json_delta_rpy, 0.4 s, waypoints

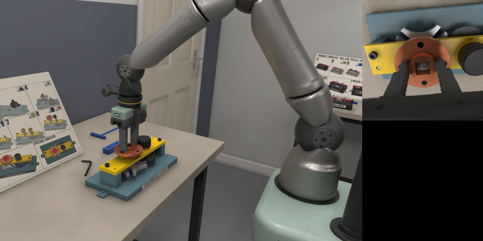R 532 112 973, 0 0 -100, -2 -100 0, 39. Camera 52 833 1360, 38 -86 -33, -90 -43 8

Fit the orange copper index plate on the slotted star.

{"arm": {"position": {"x": -0.2, "y": 0.0, "z": -6.4}, "grip": 0.27}}
